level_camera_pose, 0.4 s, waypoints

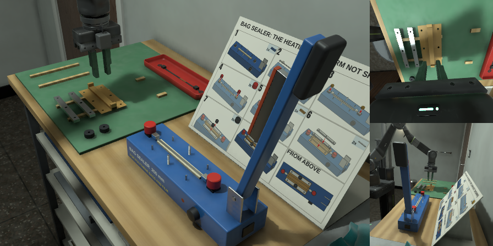R -215 460 936, 0 100 0, 80 0 60, 23. Base. Camera 571, 0 55 83, 100 -1 0
R446615484500600500580500560023 B500500500

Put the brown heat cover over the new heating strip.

R443627488500600500581500559023
